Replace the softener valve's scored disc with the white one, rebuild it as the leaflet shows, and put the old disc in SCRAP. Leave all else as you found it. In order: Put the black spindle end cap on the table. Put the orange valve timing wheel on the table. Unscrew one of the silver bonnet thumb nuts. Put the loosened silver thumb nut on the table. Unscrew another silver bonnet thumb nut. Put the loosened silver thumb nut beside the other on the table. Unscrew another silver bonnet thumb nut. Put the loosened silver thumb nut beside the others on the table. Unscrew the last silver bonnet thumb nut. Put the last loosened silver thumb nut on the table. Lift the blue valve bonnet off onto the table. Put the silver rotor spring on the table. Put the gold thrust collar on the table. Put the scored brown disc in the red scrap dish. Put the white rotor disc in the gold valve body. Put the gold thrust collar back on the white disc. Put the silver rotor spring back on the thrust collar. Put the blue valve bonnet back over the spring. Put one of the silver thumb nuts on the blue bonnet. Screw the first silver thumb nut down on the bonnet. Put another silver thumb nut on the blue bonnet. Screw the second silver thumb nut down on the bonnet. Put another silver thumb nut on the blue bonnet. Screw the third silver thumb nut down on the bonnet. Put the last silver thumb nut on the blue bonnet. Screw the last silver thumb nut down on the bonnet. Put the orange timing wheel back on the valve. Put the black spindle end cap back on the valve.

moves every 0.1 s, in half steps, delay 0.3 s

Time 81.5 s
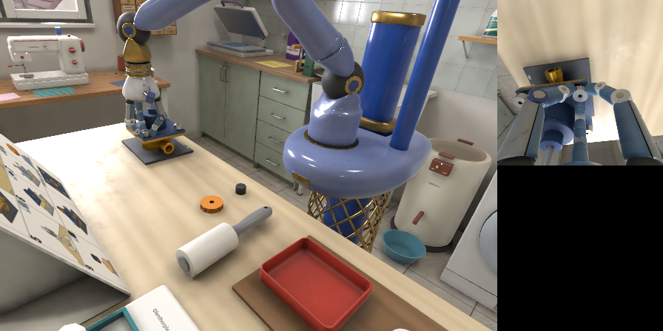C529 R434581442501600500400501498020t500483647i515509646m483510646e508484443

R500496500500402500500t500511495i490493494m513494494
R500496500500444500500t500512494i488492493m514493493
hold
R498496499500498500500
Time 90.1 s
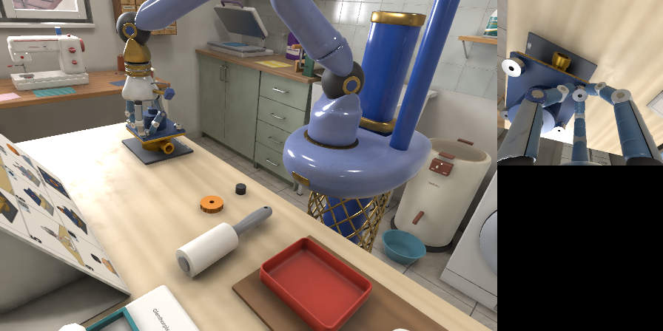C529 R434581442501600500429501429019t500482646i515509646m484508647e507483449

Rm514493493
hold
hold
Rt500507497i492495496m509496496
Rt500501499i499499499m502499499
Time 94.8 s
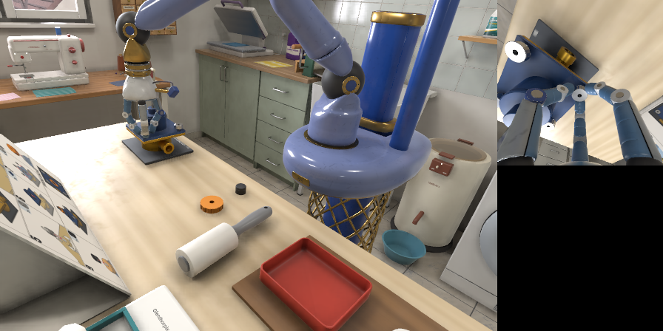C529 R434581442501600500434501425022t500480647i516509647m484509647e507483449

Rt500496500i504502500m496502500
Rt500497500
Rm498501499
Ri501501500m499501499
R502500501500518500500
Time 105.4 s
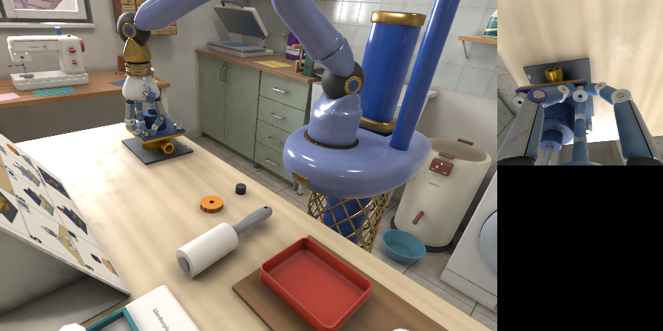C529 R434581442501600500401501488019t500483647i515510646m484509646e508483445

R498496499500448500500t500513494i487490492m516492492
hold
hold
hold
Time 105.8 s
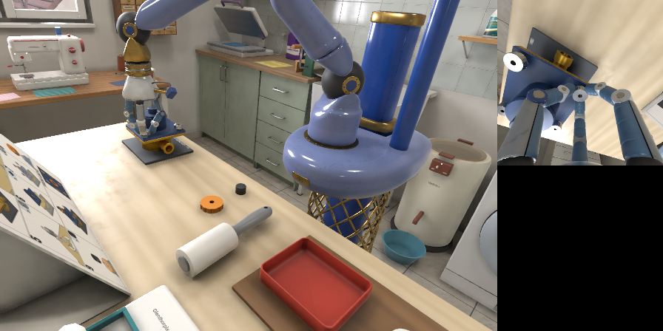C529 R434581442501600500432501427019t500482647i515509646m484508646e507483449

hold
R500500500500500500500
hold
hold
hold
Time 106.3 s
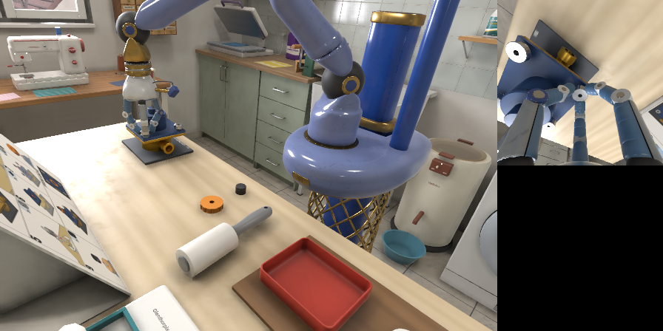C529 R434581442501600500433501425019t500482647i515508646m485509646e507483449

Rt500509496i490494495m510495495
Rt500503499i497498499m503498499
Rt500499500i501500500m499500500
Rt500499500i501501500m499501500
Rt500498500i502501500m499501500
Rt500498500i502501500m498501500
Rt500495500i504502500m496502500
Rt500496499i503502500m497502500
Rt500498499
hold
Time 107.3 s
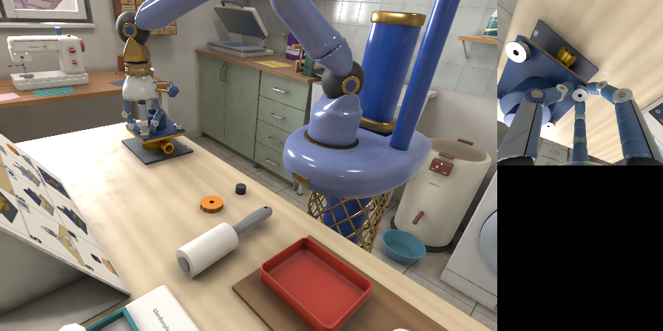C529 R434581442501600500433501425025t500479647i518510647m482510647e507483449

R500498500500510500500
R500498500500550500500
R501498498500590500500
R501500498500610500500
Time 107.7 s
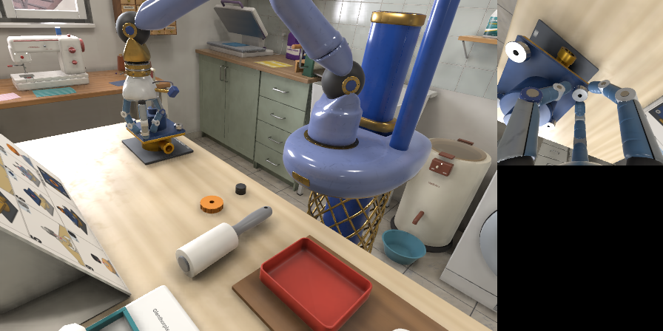C529 R434581442501600500433501426031t500476646i520512647m480512647e507483449

R502502501500602500500
R502502501500560500500
R500500500500520500500
hold
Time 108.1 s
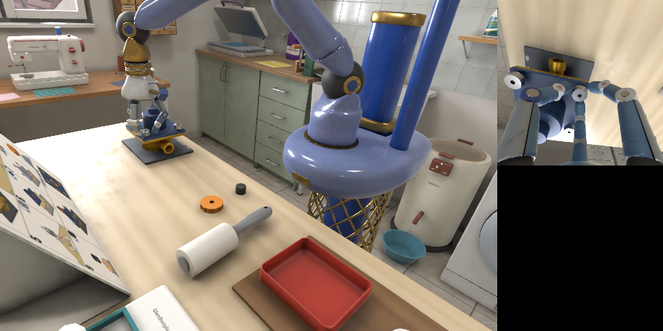C529 R434581441501600500402501482031t500476646i520512647m479512647e508484444

hold
Rt500503500i497498500m504498500
Rt500505500i496498500m505497500
Ri496498500m505497500
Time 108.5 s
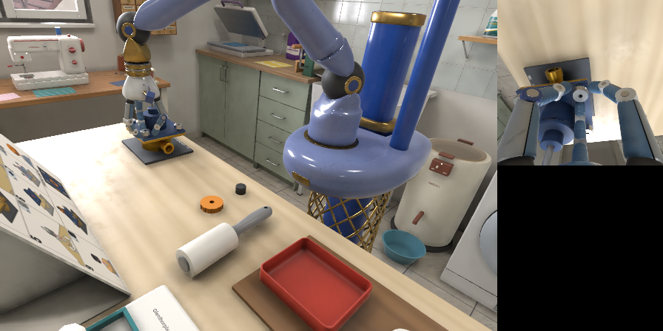C529 R434581442501600500400501499031t500476646i520512647m480512647e508484444

Rt500505500i495497500m505497500
Rt500505500i495497500m501500499
Rt500501500i499499500m503499499
Rt500504498i494496497m509495496
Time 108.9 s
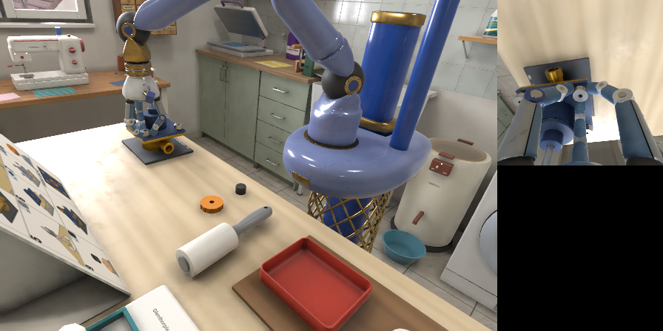C529 R434581442501600500400501499022t500481647i517510647m483510648e508484444

Rt500507496i489494494m514492494
R500500500500490500500t500508496i489494494m513492493
R500498500500450500500
R500496500500410500500
R500496500500390500500t500508496m513493493
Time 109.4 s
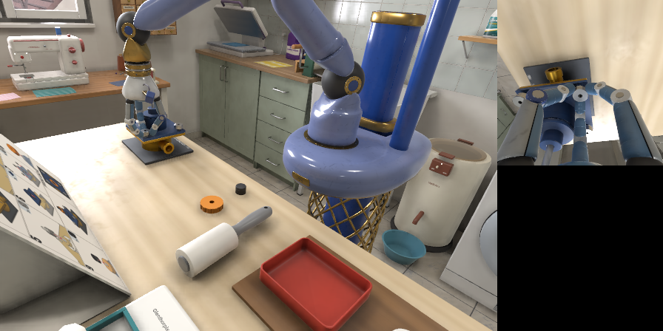C529 R434581442501600500400501496019t500482646i515509647m484509647e508484444

R500496500499398502500t500509495i488493493m515492492
R500496500499440502500t500511495i487492492m516491491
R500496500500480500500i486492492
hold
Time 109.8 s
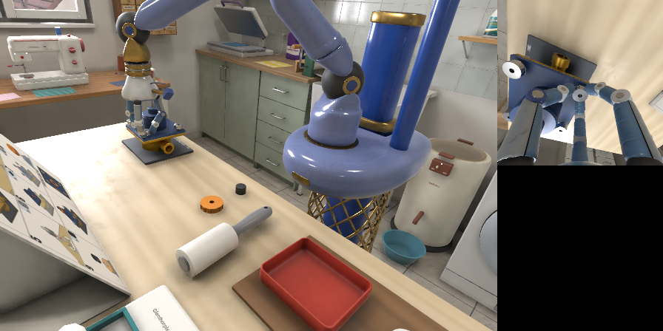C529 R434581442501600500427501432019t500482646i515509646m484509647e507483449

R500496500500500500500
hold
hold
R500500500
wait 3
Rt500509496i489493494m513493493
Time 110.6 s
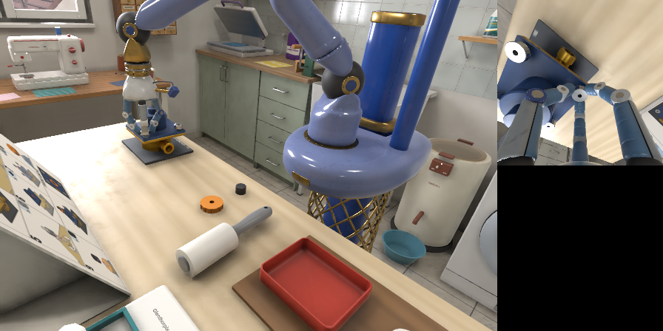C529 R434581441500600500433500425019t500482646i515508646m484508647e507483449

Rt500504499i496497498m505497498
Rt500499500i501500500m499500500
Rt500499500i501501500m499501500
Rt500498500i501501500m499501500
Rt500498500i502501500m499501500
Rt500496500i503502500m497502500
hold
Rt500498500i503502500
hold
R500498500500504500500
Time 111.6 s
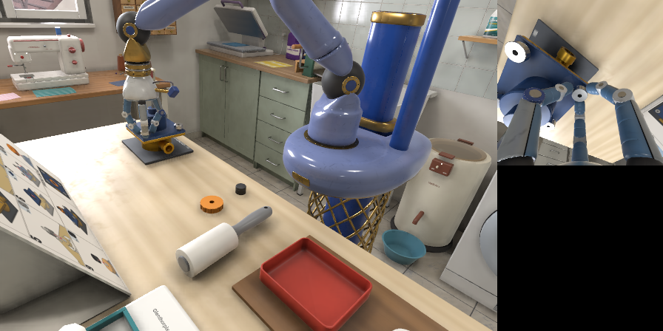C529 R434581441500600500433500425027t500477647i518510647m481510647e507483449

R502498501500542500500m500501499
R502498501500584500500
R501500498500606500500
R498500499500606500500
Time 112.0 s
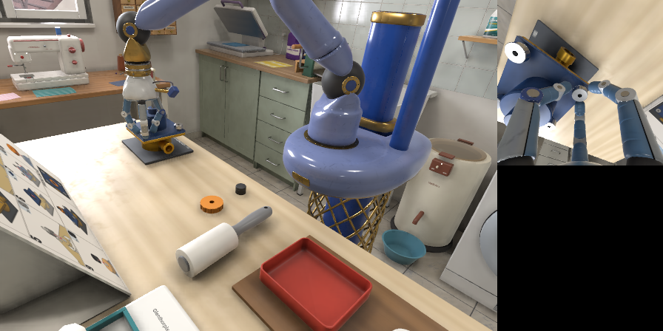C529 R434581442501600500425500434031t500476647i520512647m480511647e508483449

R500500500500570500500
R500500500500528500500
hold
hold
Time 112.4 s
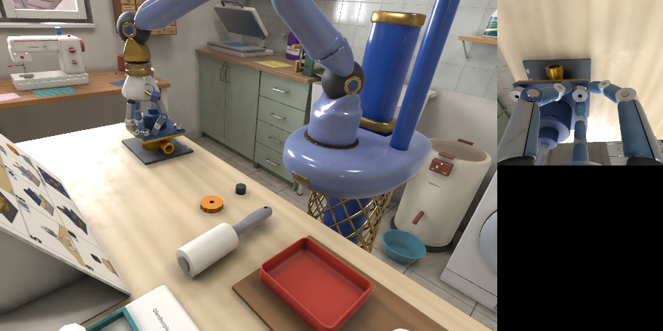C529 R434581442501600500400501497031t500476647i520512647m480512646e508483444

Rt500502500i498499500m501499500
Rt500505500i496497500m503498500
Rt500505500
Rt500505500i496497500m504498500
Rt500505500i495498500m504498500
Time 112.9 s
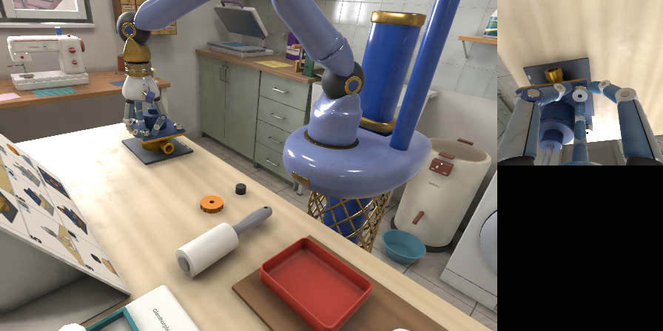C529 R434581442501600500400501499028t500478647i519511647m480511646e508484444

Rt500501500i495498500m501499500
Rt500503498i496498498m503498498
Rt500507496i491495495m509495495
R500500500500496500500t500509496i490494494m511494495
R500498500500458500500
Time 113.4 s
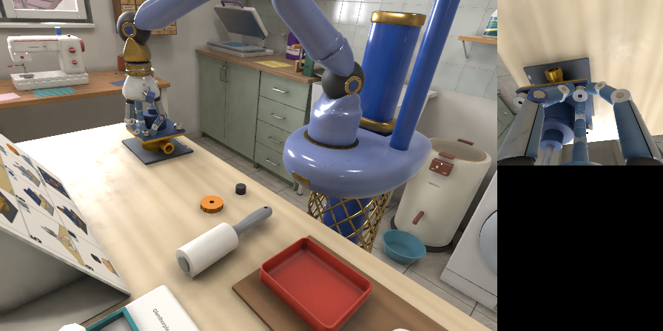C529 R434581442500600500400500499021t500482647i515509647m483510647e508483444

R500498500500416500500
R500496500500392500500t500509496i490494494m512494494
R500496500500394500500t500510495i488493493m513494493
R500496500500430500500t500511495i487492493m515493493
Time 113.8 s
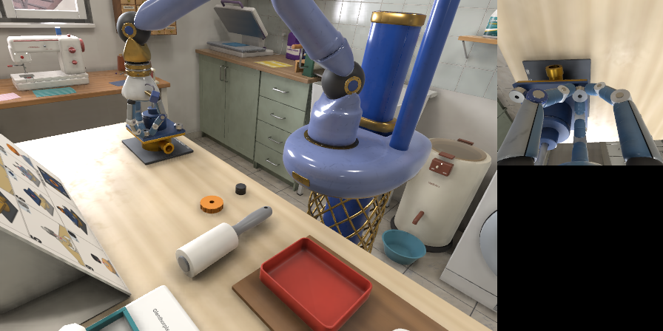C529 R434581441501600500405501468019t500483646i515508646m483509646e508483446

R500496500500472500500t500512494i487492492
hold
R500496500m515493492
hold
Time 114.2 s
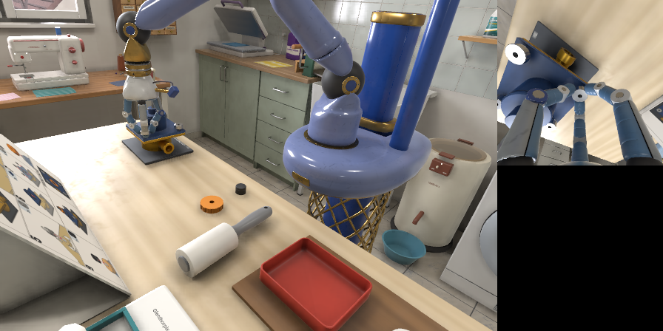C529 R434581442501600500434501425019t500483646i515508646m484509646e507483449

hold
Rt500506497i492496496m508496496
Rt500501500i499500500m501500500
Rt500499500i501500500m499500500
Rt500499500i501501500m499501500
Rt500498499i501501499m498501499
Rt500498499i502501499
Rt500497500i503502500m497502500
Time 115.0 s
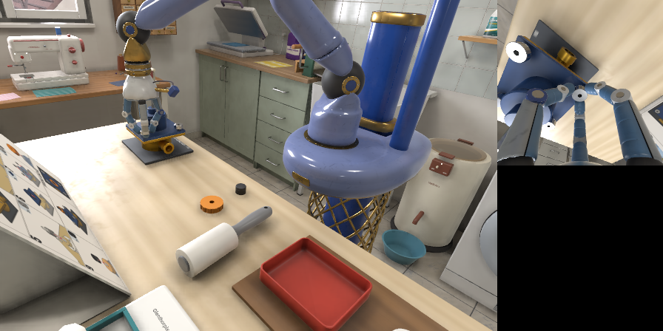C529 R434581441501600500434501425022t500481647i516509647m482509647e507483449

Rt500497500i503502500m498501500
hold
Ri502501500m500501500
R500500500500520500500m500501501
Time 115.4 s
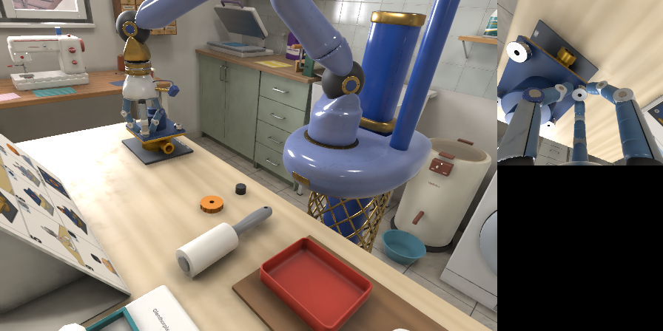C529 R434580441501600500434501425027t500478646i518510646m480511646e507483449

R500502500500564500500
R500502500500598500500
R500502500500610500500
R500500500500590500500
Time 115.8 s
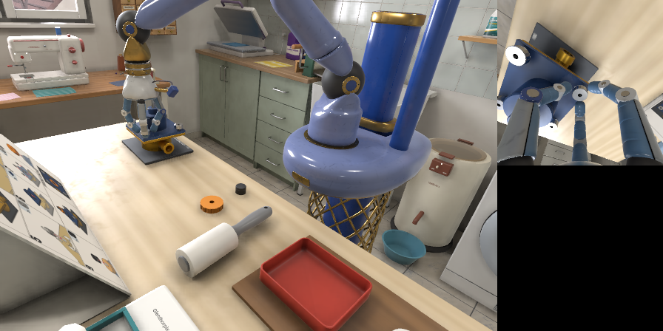C529 R434581442501600500419501441031t500477646i521511646m479512647e508483448

R500500500500548500500
hold
R500500500500502500500
hold
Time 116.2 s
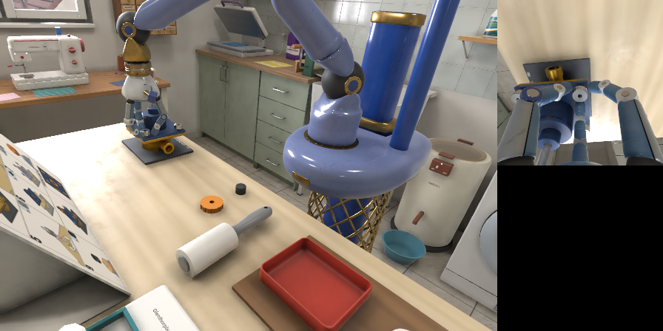C529 R434581442501600500400501498031t500477646i521511646m479512647e508484444

hold
Rt500504501i496499501m505497500
hold
Rt500504500i496498500m505497499
Rt500506500i495497500m505497500
